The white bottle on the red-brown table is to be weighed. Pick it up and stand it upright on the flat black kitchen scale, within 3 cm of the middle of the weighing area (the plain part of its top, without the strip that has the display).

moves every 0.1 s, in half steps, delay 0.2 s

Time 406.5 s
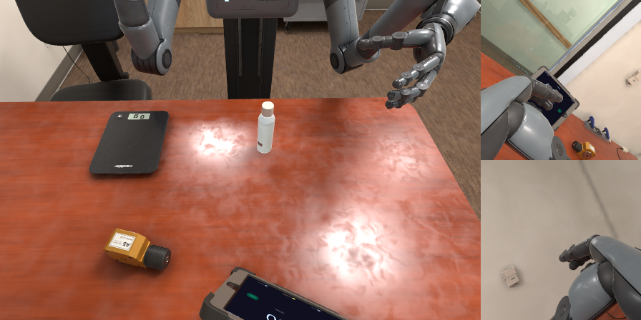C552 R416518364529527408417460462096t517487622i529606624m506607625r482607621e438605418 L561567350403515482480492598096t517513622i529394624m506393625r482393621e585623445

hold
L488504507502498492500
L468512516505496476500r500501500
L454514524508494465500t500498500i500501500m500501500r500503500
L449512527509494463500t500493502i500504501m500502500r500505500
L446510527509494463500t500496501m500505500
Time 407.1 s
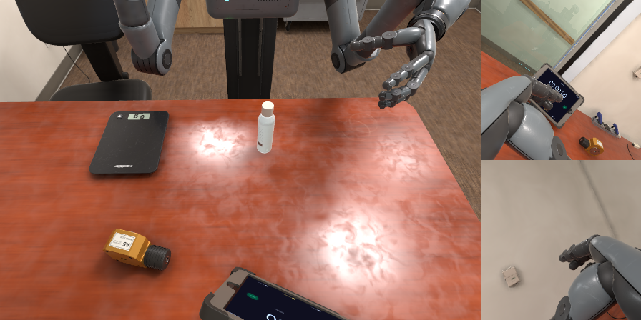C552 R416518364529527408417460462096t517487622i529606624m506607625r482607621e438605418 L557569352406527480477492597096t517513622i529394624m506393625r482394621e586623446

L448510526510494464500t500497501i500503501m500501500r500501500
L448512526510494464500t500498500i500504500m500505500r500503500
L448516526509494463500t500495501i500503501m500501500r500505500
L450520525509494463500t500488502i500506501m500503500
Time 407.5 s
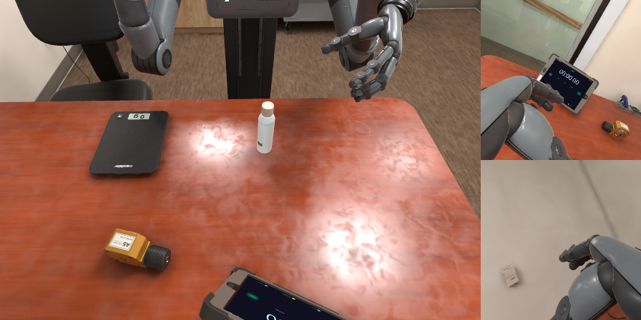C552 R416518364529527408417460462096t517487622i529606624m506607625r482607621e438605418 L545573358420555478469492595092t517507623i528400625m506397625r482398621e593619443

L451524524510496464500t500497500i500503500m500504500r500503500
L455530522510496464500t500498499i500503499m500505500r500504500
L458536520509494463500i500502499m500505500
L461540516509494463500t500498500i500504500m500505500r500505500
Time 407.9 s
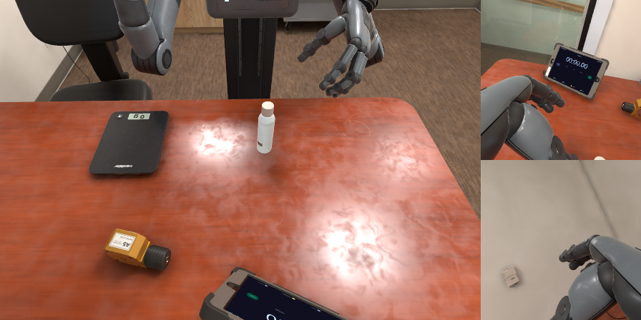C552 R416518364529527408417460462096t517487622i529606624m506607625r482607621e438605418 L535579363438576479463495593081t517500624i528405625m506402625r483404621e596613436

L462542515510494464500t500498500m500505500
L474532511508496474500t500495500i500503500m500501500r500502500
L489514504503500489500t500499500i500501500m500502500
Lt500496500i500502500m500502500
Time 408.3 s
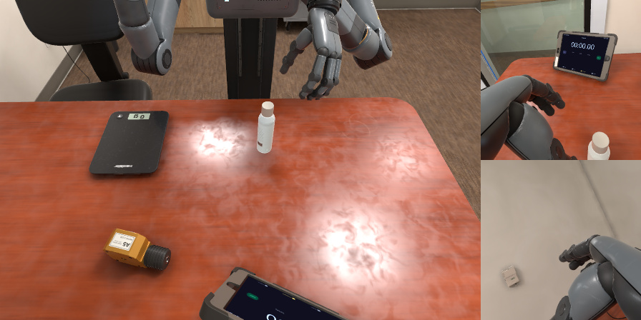C552 R416518364529527408417460462096t517487622i529606624m506607625r482607621e438605418 L529587366459589481458500591074t517498624i528408625m506407625r483408621e595609430

L501500502500500500500t500502500i500499500m500501500
hold
Lt499500500i500500499m500501500r500501500
L494516497t500498500i500501500r500503500
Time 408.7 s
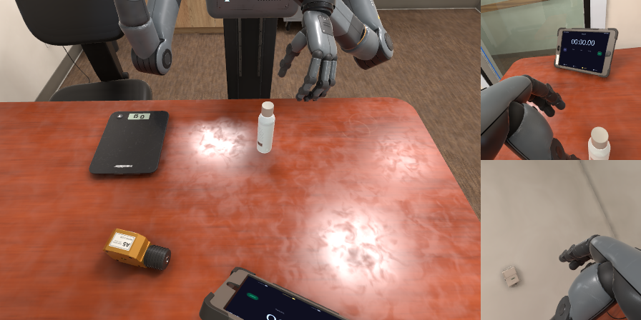C552 R416518364529527408417460462096t517487622i529606624m506607625r482607621e438605418 L528588366461590482458500591071t517497624i528409625m506408625r483408621e595608429

L482542492t500492500i500504500m500502500r500505500
L471566486t500496500i500505500m500505500
L465580483t500497500i500504500m500502500r500505500
L464578486t500492500i499507500m500504500
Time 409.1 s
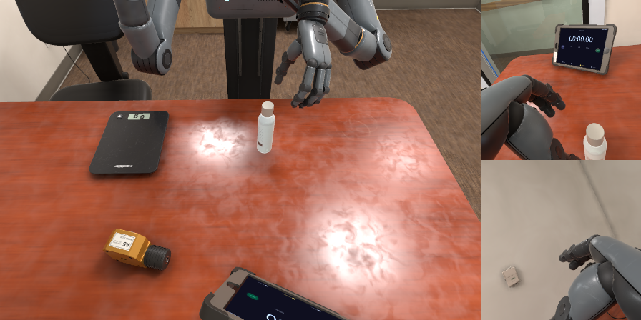C552 R416518364529527408417460462096t517487622i529606624m506607625r482607621e438605418 L525594365461590482458500591066t517493624i527411625m506410625r484412621e595609430

L471568489t500497500i500504500m500504500r500503500
L476554491t500497500i500504500m500505500r500504500
L483540494i500502500m500505500e500504507
L491524496t500497500i500503500m500501500
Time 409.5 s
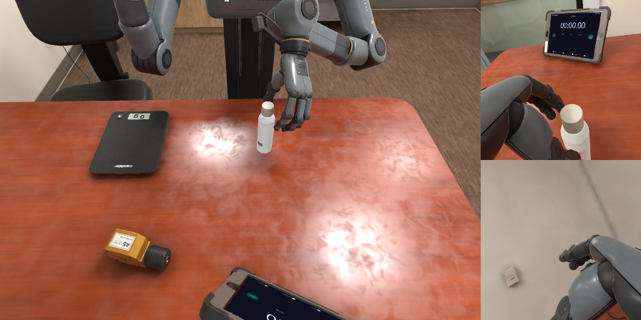C552 R416518364529527408417460462096t517487622i529606624m506607625r482607621e438605418 L518611362461590482458500591055t517488624i527418625m506416625r484417621e593614435

L496510498t500491499i500506500m500501500
Lt500499500i500501500m500501500
Lt500501500i500501500m500501500
Lt500497500i500505500m500506500r501506500
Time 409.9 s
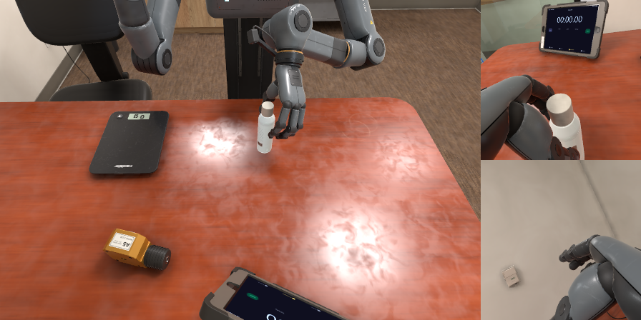C552 R416518364529527408417460462096t517487622i529606624m506607625r482607621e438605418 L517614361461590482458500591046t517483623i526422625m506418625r484419621e593614435

Lt500490500i499511500m500511500r501512500
Lt500489500i499510500m500512500r501512500
Lt500497500i500502500m500505500r500505500
Lt500502500i500499500m500505500r500504500
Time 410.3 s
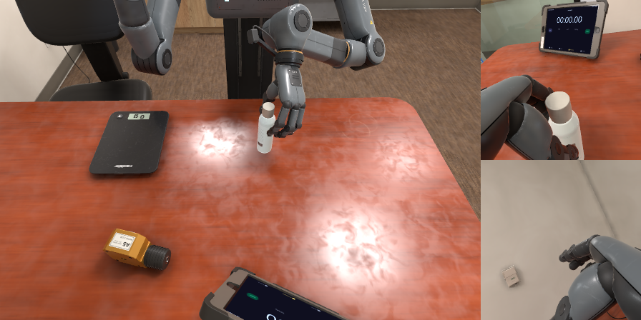C552 R416518364529527408417460462096t517487622i529606624m506607625r482607621e438605418 L517614361461590482458500591036t517479624i526428625m506426625r485427621e593614435

Lt501495499i500505499m500501500r500505500
Lt501487497i499509498m500502499
Lt501484497i499509498
Lt501486497m500502499
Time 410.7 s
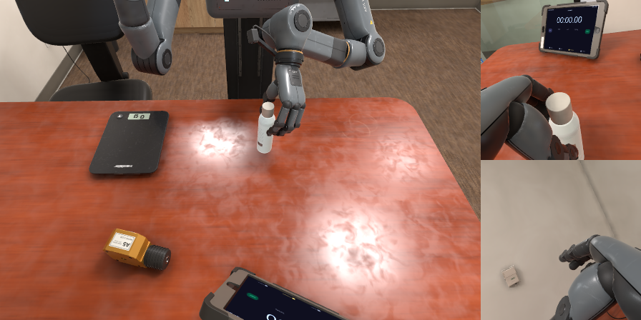C552 R416518364529527408417460462096t517487622i529606624m506607625r482607621e438605418 L517614361461590482458500591033t517480624i526429625m506431625r486434621e593614435

Li499509498m500503499
Lm500504499
Li499510498
hold
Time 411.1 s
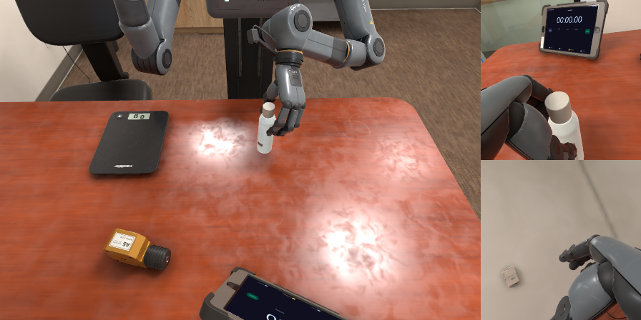C552 R416518364529527408417460462096t517487622i529606624m506607625r482607621e438605418 L517614361461590482458500591031t516478623i526429625m506431624r486436621e593614435

L500486500
L500464500
L491442501t503486497
L482430501t503487497m500503499
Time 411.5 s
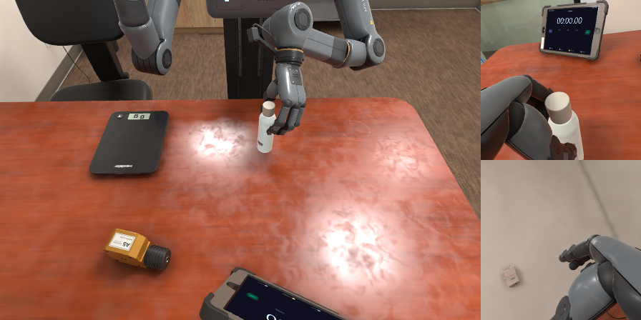C552 R416518364529527408417460462096t517487622i529606624m506607625r482607621e438605418 L517611361461590482458500591031t516478623i526429625m506431624r486436621e592613434

L482444501t503485497i499511498
L491474501t502483496i499512497m500504498
Lt502482496i499513497m500505499
hold
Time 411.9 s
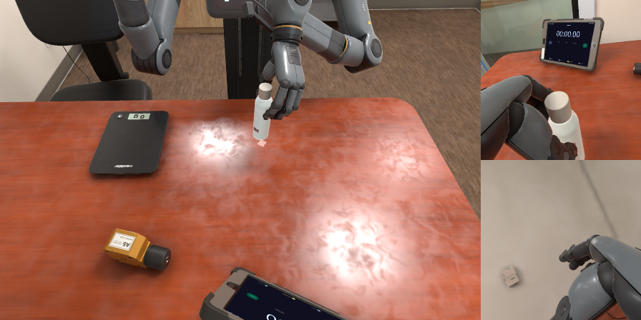C552 R416518364529527408417460462096t517487622i529606624m506607625r482607621e438605418 L513600361461590482458500591031t517478623i526429625m506431624r486436621e587610427

Lm500504499
L479496500500504500500
L449490499500510500500e475488473
L418486499500514500500e457482462
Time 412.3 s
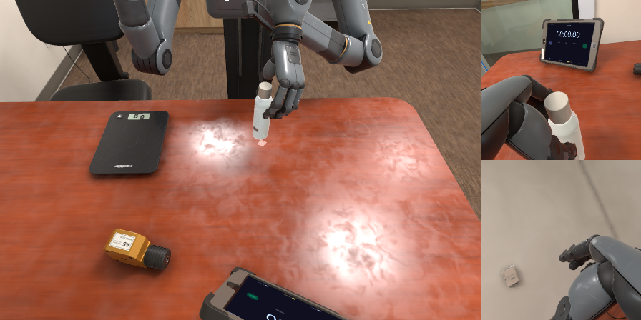C552 R416518364529527408417460462096t517487622i529606624m506607625r482607621e438605418 L513600361461590482458500591031t516477623i526429625m506431624r486436621e587610427

L399486501500518500500e442480460
L392488500498520501500e435478464
L389490500498520501500e433476467
L389492500498520501500e432474470
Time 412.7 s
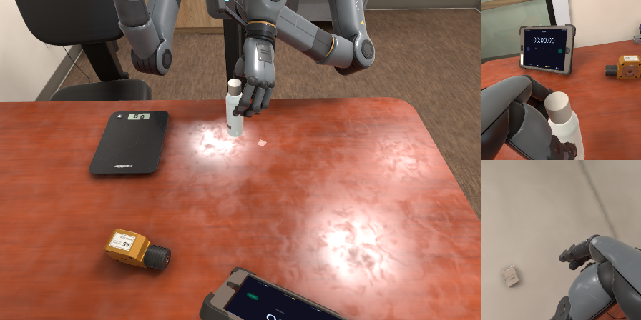C552 R416518364529527408417460462096t517487622i529606624m506607625r482607621e438605418 L495598361459590487469500595031t516477623i526429625m506431624r486436621e579607420

L388494502498520501500e443460466
L388496502498520501500e459436457
L389498500498520501500e464420454
L391500499499520503500e461412456
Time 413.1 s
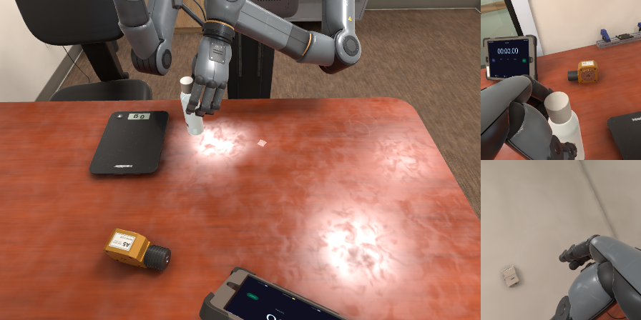C552 R416518364529527408417460462096t517487622i529606624m506607625r482607621e438604418 L468597361458590493485501599031t516477623i526429625m506431624r486436621e563596410

L393500499501518502500e446426471
L396504500501518502500e434450490
L403510500499518503500
L421522499498512501500
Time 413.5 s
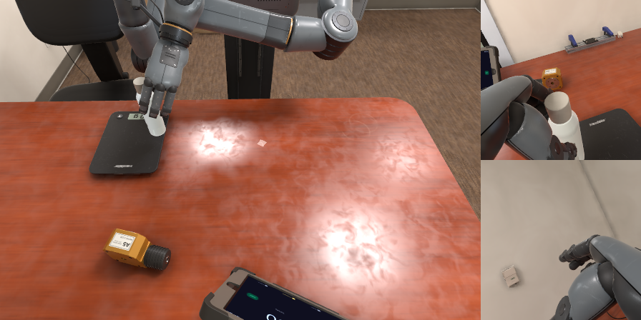C552 R416518364529527408417460462096t517487622i529606624m506607625r482607621e438605418 L447597361458591498497500600031t516477623i526429625m506431624r486436621e555583404

L440536500498506501500
L461544500e471502510
L478544501e488496503
L491536501e499494498
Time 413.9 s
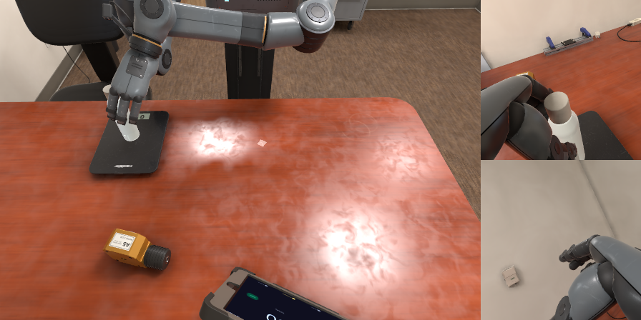C552 R416518364529527408417460462096t517487622i529606624m506607625r482607621e438605418 L431604361458591501505501600031t516477623i526429625m506431624r486436621e540579407

L497526499e502500499
L502514499
L502506499
hold
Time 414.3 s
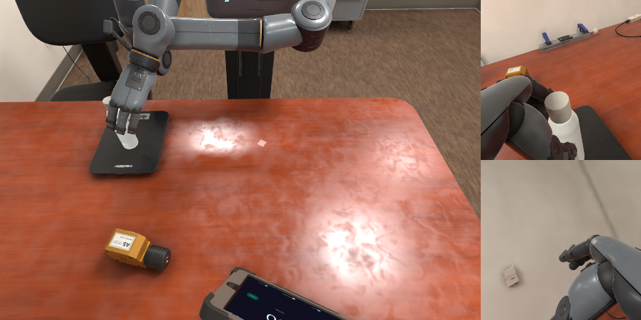C552 R416518364529527408417460462096t517487622i529606624m506607625r482607621e438605418 L429610361457590501505502600031t516477623i526429625m506431624r486436621e540579406

L502506499
Lt503483496
Lt501492499i499506499m500502500
Lt499500500i500499500m500499500
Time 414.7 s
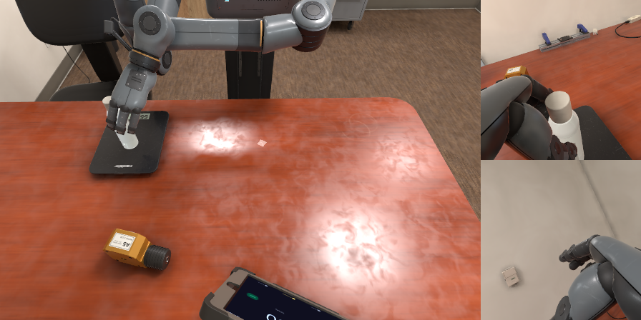C552 R416518364529527408417460462096t517487622i529606624m506607625r482607621e438605418 L429610361457590501505502600031t517477623i526429625m506431624r486436621e540579406

Lt500501500r500499500
Lt500501500i500498500m500498500r500498500
Lt500502500i500498500m500497500r500497500
Lt500503500i500497500m500496500r500496500
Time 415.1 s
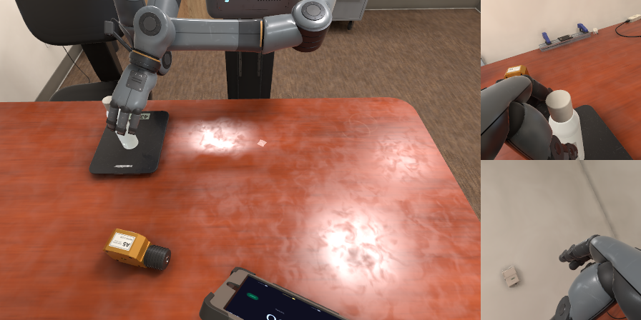C552 R416518364529527408417460462096t517487622i529606624m506607625r482607621e438605418 L429610361457590501505501600034t517479624i526427625m506430624r486435621e540579406

Lt500508500i501494500m500492500r499487500
Lt500506500m500493500r499489500
Lr499491500
hold
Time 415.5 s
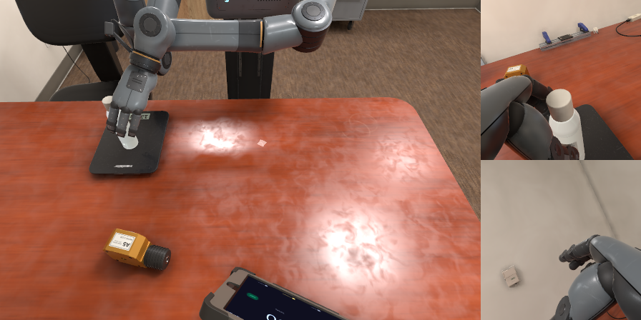C552 R416518364529527408417460462096t517487622i529606624m506607625r482607621e438605418 L429610361457590501505501600047t517486624i526422625m506423624r485424621e540579407

hold
Lt500499500
L504488500t500502500i500497500m500497500r500497500
L513472499t500499500i500500499m500499500r500500499
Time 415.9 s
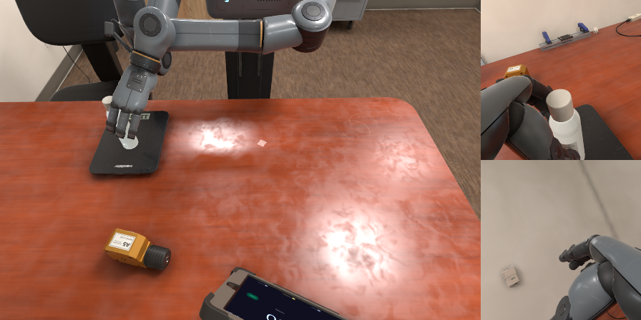C552 R416518364529527408417460462096t517487622i529606624m506607625r482607621e438605418 L429610361457590501505501600049t517486624i526421625m506421624r484420621e540579407

L527448498t500505500i500495500m500495500r500495500
L537426500t500501500i500500499m500499500r500499500
L543410498t500506500i500495500m500495500r500495500e536468482
L546404499t500501500i500499500m500499500r500499500e536462482
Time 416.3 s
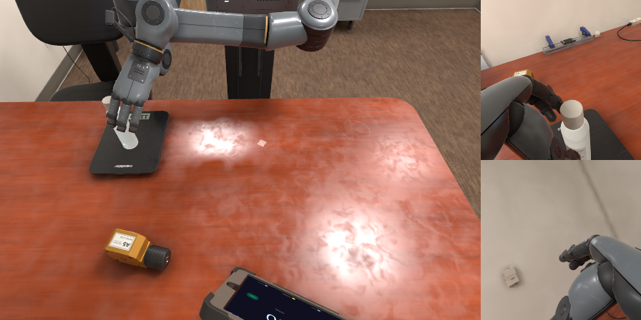C552 R416518364529527408417460462096t517487622i529606624m506607625r482607621e438605418 L434600361457590501505501600055t516489624i527417625m506417624r484417621e544577404

L543410498t500506500i501494500m500495500r500495500e530462485
L537424500t500506500i501494500m500494500r499494500e529454486
L523450500e524456489
Le513474495
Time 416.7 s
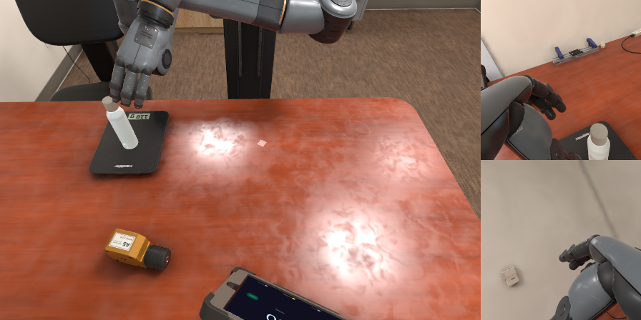C552 R416518364529527408417460462096t517487622i529606624m506607625r482607621e438605418 L442583361456590501505502600063t516493624i527414625m506414624r484414621e550571402

hold
L500500500
hold
hold
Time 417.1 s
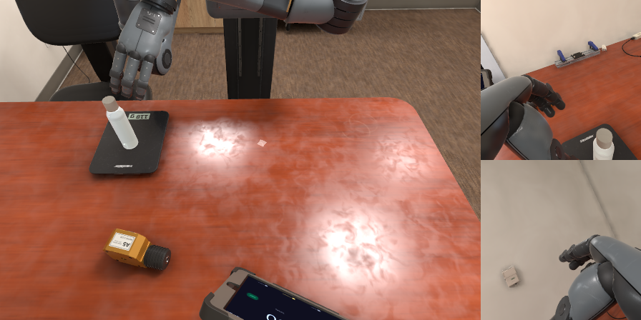C552 R416518364529527408417460462096t517487622i529606624m506607625r482607621e438605418 L444579361457590501505501600070t516497624i528410625m506410624r484410621e553565400

hold
hold
hold
hold
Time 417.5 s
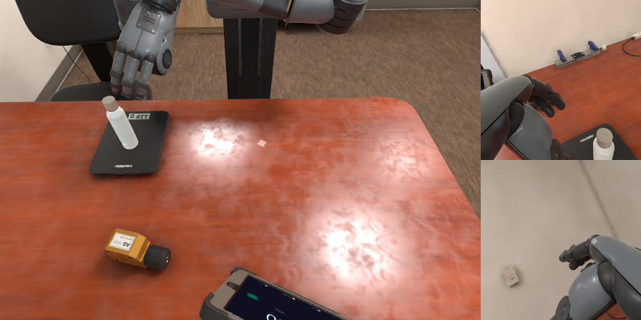C552 R416518364529527408417460462096t517487622i529606624m506607625r482607621e438605418 L445579361457590501505501600071t516497624i528410625m506410624r484410621e553565400

L500500500
hold
hold
hold
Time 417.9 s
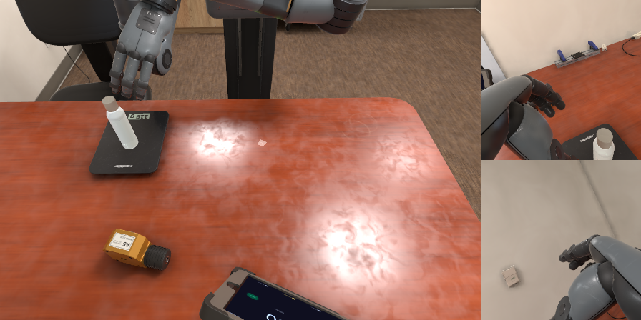C552 R416518364529527408417460462096t517487622i529606624m506607625r482607621e438605418 L445579361457590501505501600071t516497624i528410625m506410624r484410621e553565400

done
